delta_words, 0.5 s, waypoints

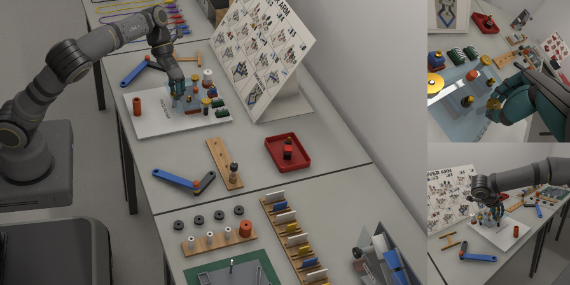R -68 1070 1271, 0 100 0, 50 0 -87, 18, tips 11 22 104, 18 51 106, 3 54 105. Camera 1134, 3 71 71, 100 -4 0

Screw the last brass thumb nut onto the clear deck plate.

R away 1 tipaway 0 open 5t501497500i500503500m500503500
